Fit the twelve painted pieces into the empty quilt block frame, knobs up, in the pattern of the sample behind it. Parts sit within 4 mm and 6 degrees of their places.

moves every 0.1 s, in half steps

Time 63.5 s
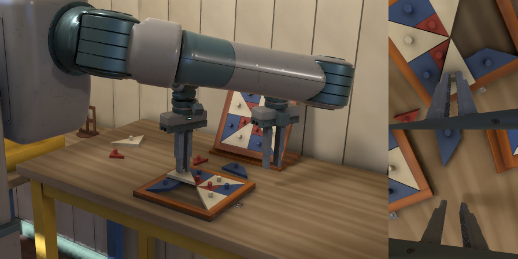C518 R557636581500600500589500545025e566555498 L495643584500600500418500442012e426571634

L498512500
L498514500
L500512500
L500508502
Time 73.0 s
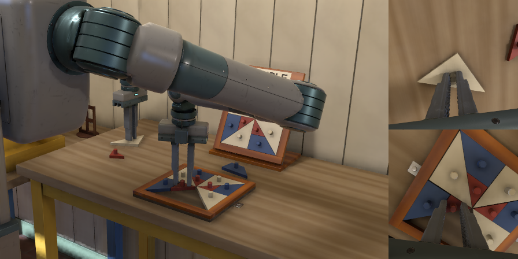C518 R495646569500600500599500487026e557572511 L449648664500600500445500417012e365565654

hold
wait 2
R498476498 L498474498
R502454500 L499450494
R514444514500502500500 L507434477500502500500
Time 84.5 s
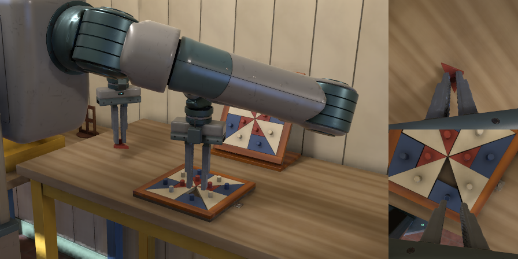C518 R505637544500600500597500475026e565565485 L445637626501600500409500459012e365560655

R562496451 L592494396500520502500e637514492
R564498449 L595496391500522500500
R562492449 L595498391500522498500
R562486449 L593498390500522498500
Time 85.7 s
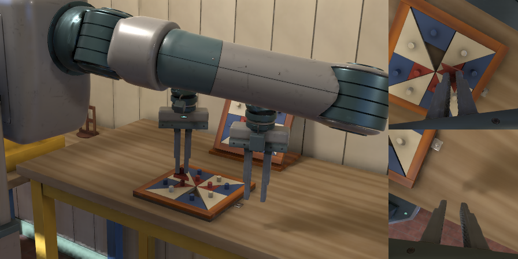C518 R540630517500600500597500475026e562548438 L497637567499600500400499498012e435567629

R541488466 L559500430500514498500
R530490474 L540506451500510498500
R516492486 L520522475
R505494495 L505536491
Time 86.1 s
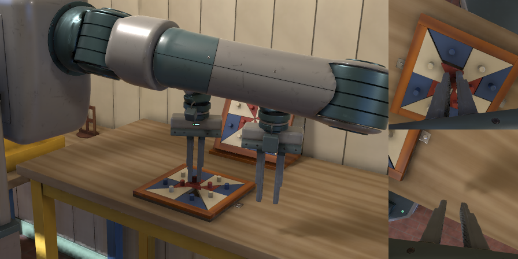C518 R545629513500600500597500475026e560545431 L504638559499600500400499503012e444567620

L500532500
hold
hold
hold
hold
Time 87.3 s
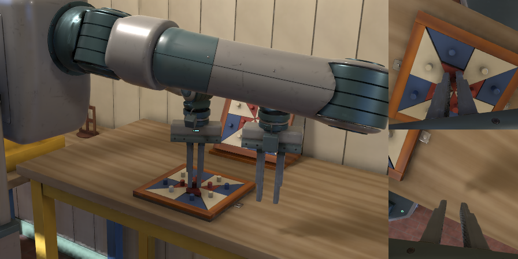C518 R545629513500600500597500475026e560545431 L504642559500600500400500503012e444569619

L496498499
hold
L496500499
L498502498500502500500
L498506498
L498510498
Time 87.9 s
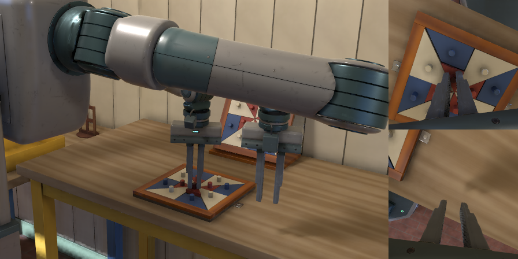C518 R545629513500600500597500475026e560545431 L504643559500600500400500504012e444570619

L498514500
L498514502
L498510502
hold
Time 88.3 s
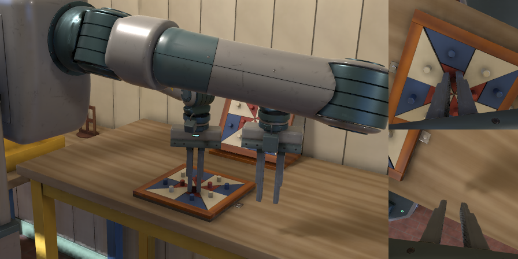C518 R545629513500600500597500475026e560545431 L504646559500600500400500504012e444571619

hold
hold
L498500500500500500514
hold
hold
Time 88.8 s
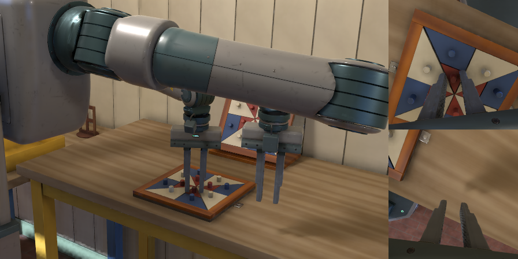C518 R545629513500600500597500475026e560545431 L504646559500600500400500504026e444571619

hold
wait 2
L498474500
L494452501
L480444511
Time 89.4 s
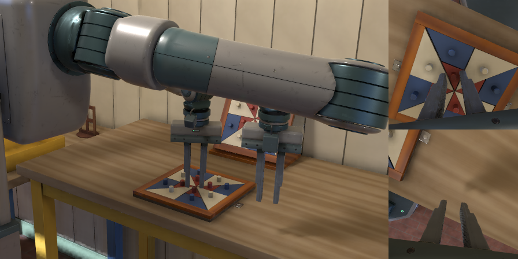C518 R545629513500600500597500475026e560545431 L503641559500600500400500504026e444569619

L456452524
L425460545
L400462562
L384460574500500500500
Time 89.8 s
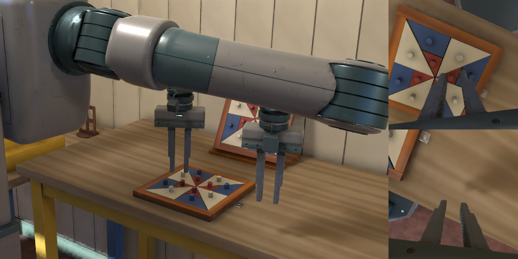C518 R545629513500600500597500475026e560545431 L491634567500600500400500504026e436565629

L378454575
L378450575
L378450573
L385454570
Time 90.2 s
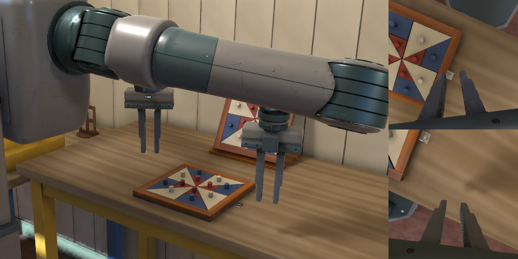C518 R545629513500600500597500475026e559545431 L470626581501600500400501504026e416560644

L396458563
L415466552
L436474539
L460484522
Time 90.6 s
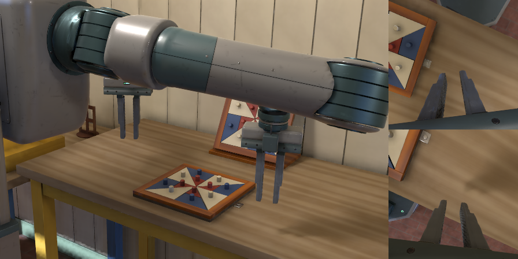C518 R545629513500600500597500475026e559545431 L457620589501600500400501504026e399555651

hold
hold
hold
hold
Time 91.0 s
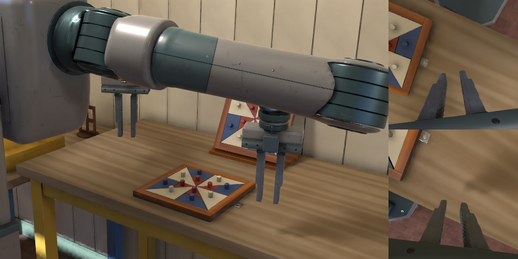C518 R545629513500600500597500475026e559545430 L455619591500600500400500504026e397554652

hold
hold
hold
hold
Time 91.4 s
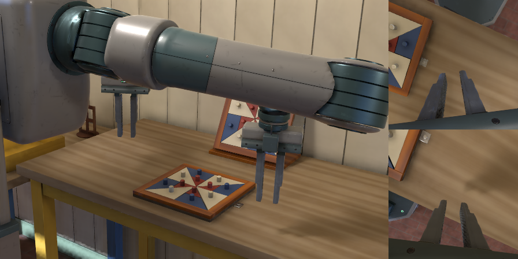C518 R545629513500600500597500475026e559545431 L455619591500600500400500504026e397554652

hold
hold
hold
hold
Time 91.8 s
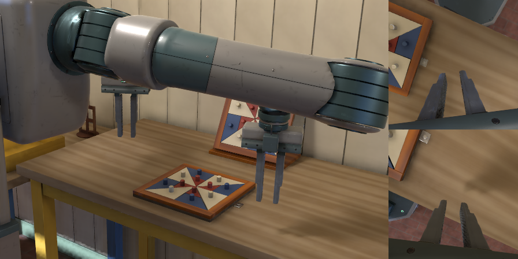C518 R545629513500600500597500475026e559545431 L455619591500600500400500504026e397554652

done
